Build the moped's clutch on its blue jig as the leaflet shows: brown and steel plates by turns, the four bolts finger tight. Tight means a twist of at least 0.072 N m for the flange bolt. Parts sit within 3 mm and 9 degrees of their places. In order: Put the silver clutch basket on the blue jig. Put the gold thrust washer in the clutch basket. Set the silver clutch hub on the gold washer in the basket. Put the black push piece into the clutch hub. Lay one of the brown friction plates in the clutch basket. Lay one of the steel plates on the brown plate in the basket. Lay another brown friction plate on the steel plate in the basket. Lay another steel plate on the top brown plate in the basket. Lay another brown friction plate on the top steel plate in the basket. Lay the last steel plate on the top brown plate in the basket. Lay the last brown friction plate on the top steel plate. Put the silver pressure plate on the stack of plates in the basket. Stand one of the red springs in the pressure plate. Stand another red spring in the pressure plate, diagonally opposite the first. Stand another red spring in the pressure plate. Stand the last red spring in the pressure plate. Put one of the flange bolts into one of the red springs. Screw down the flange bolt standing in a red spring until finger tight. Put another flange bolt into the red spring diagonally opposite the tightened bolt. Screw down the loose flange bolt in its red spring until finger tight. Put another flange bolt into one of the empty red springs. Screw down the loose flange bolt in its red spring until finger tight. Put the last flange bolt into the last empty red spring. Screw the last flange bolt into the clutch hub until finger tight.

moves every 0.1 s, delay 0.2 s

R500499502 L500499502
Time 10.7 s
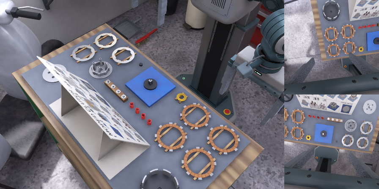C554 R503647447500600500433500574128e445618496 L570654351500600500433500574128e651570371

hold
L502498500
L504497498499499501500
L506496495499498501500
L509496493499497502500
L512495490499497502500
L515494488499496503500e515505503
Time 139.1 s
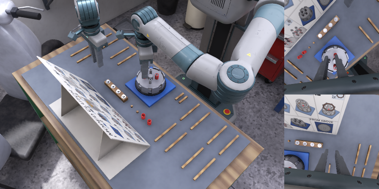C554 R451703439500600500434500576025e435641523 L500700418500600500478500598026e566643363

L500498459500453500500e518498490
L500498460500453500500
L499500460500453500500
L499502462499453500500
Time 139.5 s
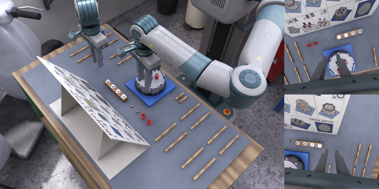C554 R451703439500600500434500576025e435641523 L500699405500600501432499573036e572642360

L499505464499453500500
L500511468499458500500
L500520472500468500500
L500526478500479500500
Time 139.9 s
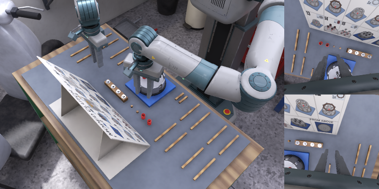C554 R451703439500600500434500576025e435641523 L499700393500600500404500529036e577644358

L500528485
L500523492
L501514497499499501500
hold
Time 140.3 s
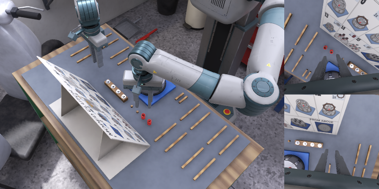C554 R451703439500600500434500576025e435641523 L499708386500600501400500506036e579649357

hold
hold
hold
L501509500
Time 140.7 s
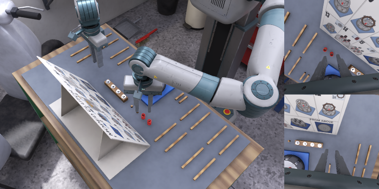C554 R451703439500600500434500576025e435641523 L499711385500600500400500505036e580650357

L500518500e499507502
L500524499
L500524499
L501523500
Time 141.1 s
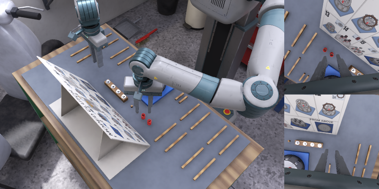C554 R451703439500600500434500576025e435641523 L499714385500600500400500505036e580651358

L501521501
L501514501
L501506501500500500474
hold
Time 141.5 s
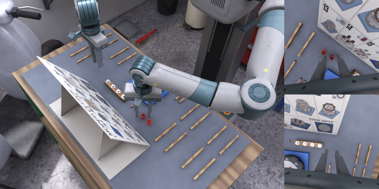C554 R451703439500600500434500576025e435641523 L499722385500600500400500505036e580655358

hold
hold
L501498501
L500488500500500500493
L500477502
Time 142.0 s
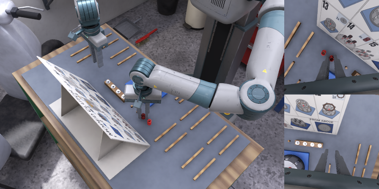C554 R451703439500600500434500576025e435641523 L499723385500600500400500505016e580655359

L502463513
L506454529
L510452548e485478502
L513454561
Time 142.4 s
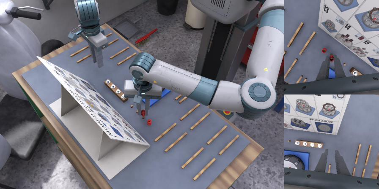C554 R451703439500600500434500576025e435641523 L499714388500600500400500505016e579651358

L515458567
L516463565e476478508
L514476554e478477508
L511490540e484483506
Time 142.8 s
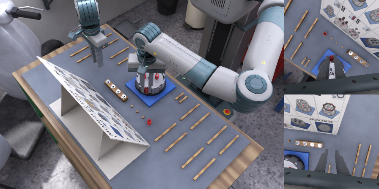C554 R451703439500600500434500576025e435641523 L503700408499600499400499505016e572644360

L507503524
L504509512
L503511505
L502510502
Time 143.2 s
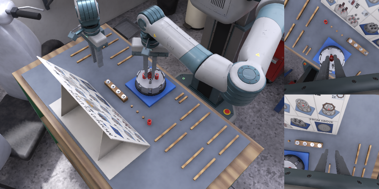C554 R451703439500600500434500576025e435641523 L506698418500600500400500505016e568640362

L502507501
hold
hold
hold
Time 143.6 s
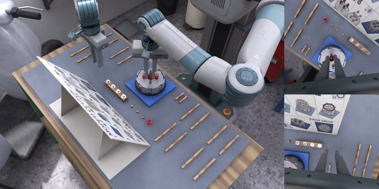C554 R451703439500600500434500576025e435641523 L506701418500600500400500505016e568642362

L501499500
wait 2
L502500500
L502501501
L502502501
L502502501
L501502501
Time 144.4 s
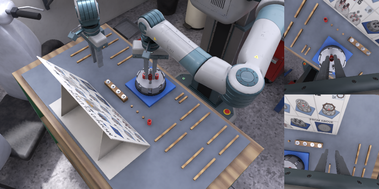C554 R451703439500600500434500576025e435641523 L506702418500600500400500505016e568643362

L501503500
L501503500
L502504501
L502504501
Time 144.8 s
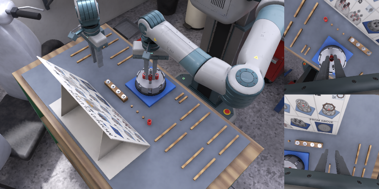C554 R451703439500600500434500576025e435641523 L506703418500600500400500505016e569643362

L502505501
L502506500
L501507500
L501507501
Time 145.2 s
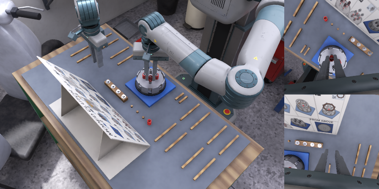C554 R451703439500600500434500576025e435641523 L506704418500600500400500505016e569644362

L501507501
L501507501
L501505500
L501503500
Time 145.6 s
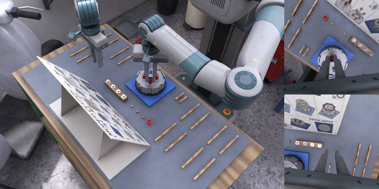C554 R451703439500600500434500576025e435641523 L506707418500600500400500505016e569646362

hold
hold
L501500500500500500514
L501500500500500500508
hold
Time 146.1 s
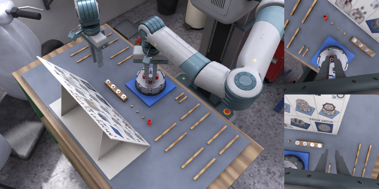C554 R451703439500600500434500576025e435641523 L506708418500600500400500505016e569647362

hold
L502493501
L502482502
L501470495
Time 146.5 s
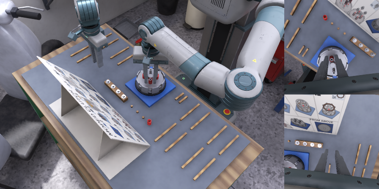C554 R451703439500600500434500576025e435641523 L506708418500600500400500505024e569647362

L500461482
L500466461
L499481441
L499498426500500500512
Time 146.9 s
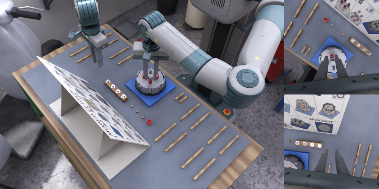C554 R451703439500600500434500576025e435641523 L506699415500600500400500506024e571640360

L499509417e537499484
L499519423
L499530438
L500537459
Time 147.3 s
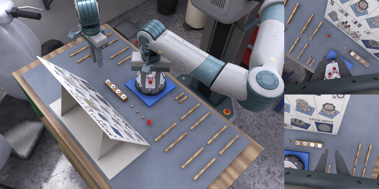C554 R451703439500600500434500576025e435641523 L506698392500600501400500506036e583639355

L500536478
L501526490
L501515497
L501506500
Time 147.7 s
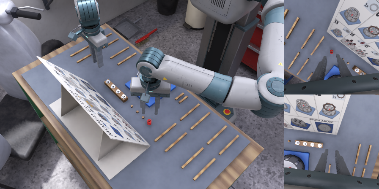C554 R451703439500600500434500576025e435641523 L505709379500600501400500506036e587645354

hold
hold
hold
hold
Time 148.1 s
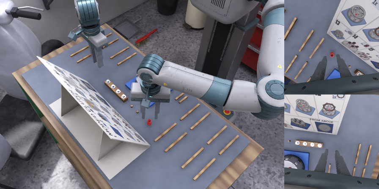C554 R451703439500600500434500576025e435641523 L505712378500600500400500506036e587646354

hold
hold
L500499502
hold
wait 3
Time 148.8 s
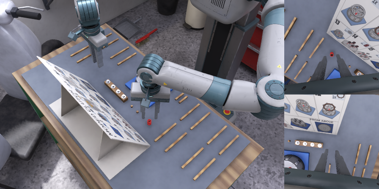C554 R451703439500600500434500576025e435641523 L505712378500600500400500506036e587646354

L501508500
L500516499
L500523499
L500523500
L501521500
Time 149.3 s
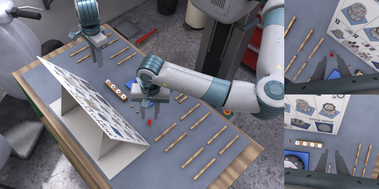C554 R451703439500600500434500576025e435641523 L505715378500600500400500506036e587648354

L501518501
L501511501
L501505501500500501474
hold
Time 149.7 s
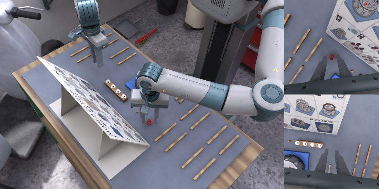C554 R451703439500600500434500576025e435641523 L505722378500600500400500506036e587652355

hold
hold
L500498501
L500490501500500500493
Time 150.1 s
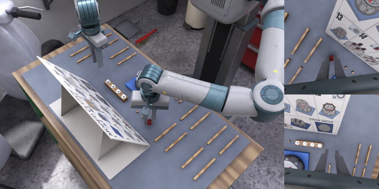C554 R451703439500600500434500576025e435641523 L505723378499600500400499506016e588652355

L500479503
L501468512e493483499
L502462525e489480500
L502462544
L503465560
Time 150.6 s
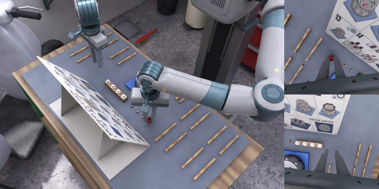C554 R451703439500600500434500576025e435641523 L505716380499600500400499505016e587648355

L504469570
L505471574
L506472576
L505472576
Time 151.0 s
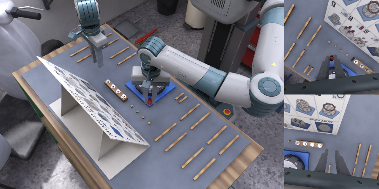C554 R451703439500600500434500576025e435641523 L506705398499600500400499505016e578644357

L505475570
L504481562
L504493546
L503505531
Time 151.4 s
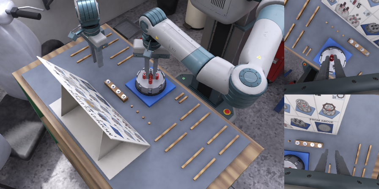C554 R451703439500600500434500576025e435641523 L507697422499600500400499505016e565641364

L503511516
L502513506e498507503
L501511502
L500508500
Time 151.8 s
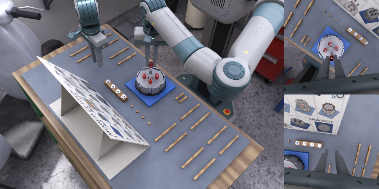C554 R451703439500600500434500576025e435641523 L507698432500600500400500505016e560642367

L501505500
hold
hold
hold
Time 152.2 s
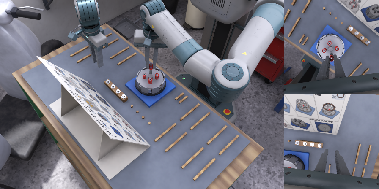C554 R451703439500600500434500576025e435640523 L507701432500600500400500505016e560643367

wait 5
L501500500
L500500499
L500501499
L500502499
L501503500
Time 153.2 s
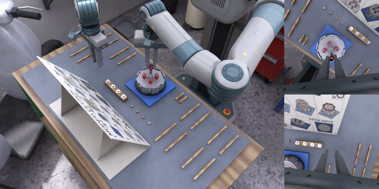C554 R451703439500600500434500576025e435640523 L507701432500600500400500506016e561644367

hold
L502502501
L502502501
L502502500
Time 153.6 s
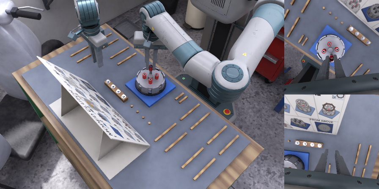C554 R451703439500600500434500576025e435640523 L507702431500600500400500506016e561644367

L501502500
L501502500
L501504500
L501505500
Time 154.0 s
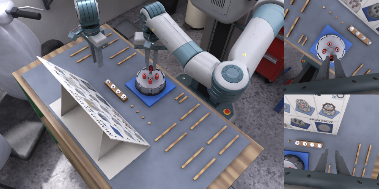C554 R451703439500600500434500576025e435640523 L507703431500600500400500506016e561645367

L500507500
L500507500
L501507500
L501507500
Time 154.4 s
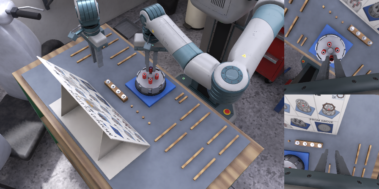C554 R451703439500600500434500576025e435640523 L507705431500600500400500505016e561646367

L502507500
L502506501
hold
hold
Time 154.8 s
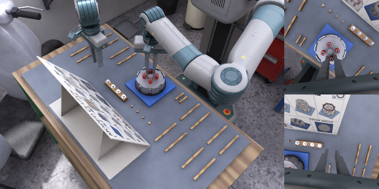C554 R451703439500600500434500576025e435640523 L507708431500600500400500505016e561648367

L501499500
hold
hold
hold
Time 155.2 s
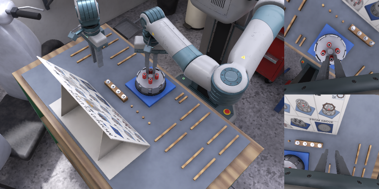C554 R451703439500600500434500576025e435641523 L507708431500600500400500506016e561648367

hold
hold
L501499501500500500515
L501499501500500500508
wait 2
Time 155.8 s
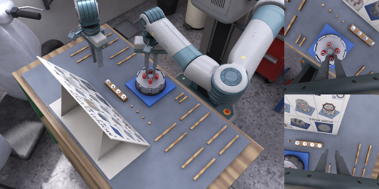C554 R451703439500600500434500576025e435640523 L507708431500600500400500505024e561648367

L502494500
L502484501
L504471497
L509459489500501500500
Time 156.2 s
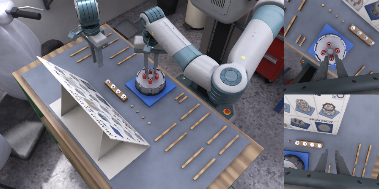C554 R451703439500600500434500576025e435640523 L507706431500600500400500506024e561647367

R505498496 L520459475500503500500
R512496488 L533470458500505500500
R521497478 L544482445500508500500
R529500468 L551491437500508500500
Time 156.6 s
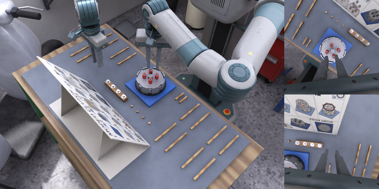C554 R452703438500600500435500576025e436640521 L512695425499600500400499508024e567640362

R529507469 L553493434500509499500
R522514477 L553495434500509499500
R512516489 L551495435500509499500
L550496437500509499500
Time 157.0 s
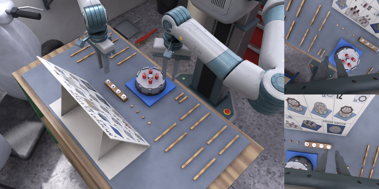C554 R460705429500600501434499576025e439642511 L528692404499600501402499518024e593638351

L547496442499508500500
R501501501 L543497449499507500500e568494496
L536499459499506500500
L527500469
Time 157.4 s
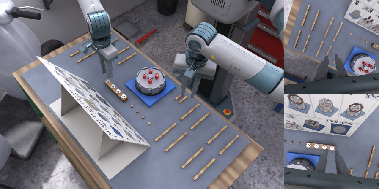C554 R461708428500600500435499576025e439643510 L543691385499600501404499527024e619637348

L517500480499503499500
L509499489
hold
hold
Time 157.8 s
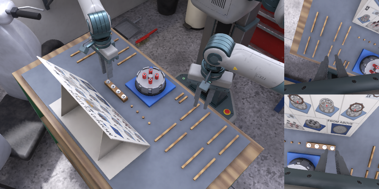C554 R462708428500600500434499576025e439644510 L550691376499600501405499531024e630636348

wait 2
L500499502
hold
R499499502 L499499503
L499499503
hold
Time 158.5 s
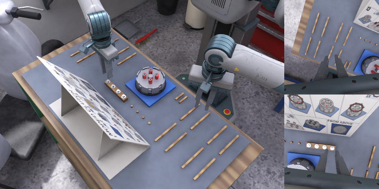C554 R462708428500600500434499576025e439644510 L551691376500600500405500531024e630636348

hold
hold
R500508502
R499517502500499500500
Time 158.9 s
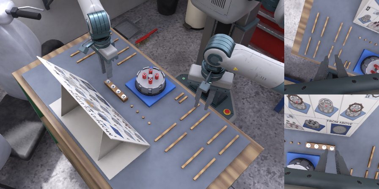C554 R461708428500600500434499576025e439643510 L550691376500600500405500531024e630636348

R499524502
R498524501
R499522501500499500500
R499519501
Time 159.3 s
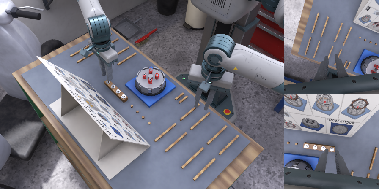C554 R461714428500600501434499575025e440647510 L550691376500600500405500531024e630636348

R500512501
R501506501499500500474
hold
hold
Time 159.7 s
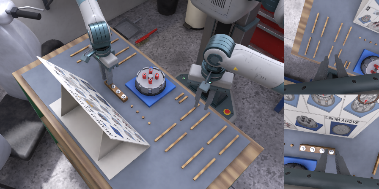C554 R461719428500600501433499575020e440649510 L550691376500600500405500531024e630636348

hold
R500498502
R500490502
R501481502500499500500
R505472501500497500500
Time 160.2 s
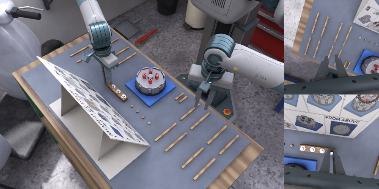C554 R461719428500600500433500575009e440649511 L550691376500600500405500531024e630636348

R511467501500492500500
R524467499500481500500
R539470498501469500500
R551474497501459500500
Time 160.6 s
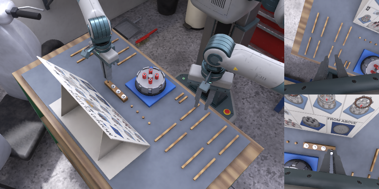C554 R462711428500600500430500571009e439645510 L550691376500600500405500531024e630636348

R559476497501454500500 L500499501
R561477497500452500500
R562477497500451500500
R563478497500451499500
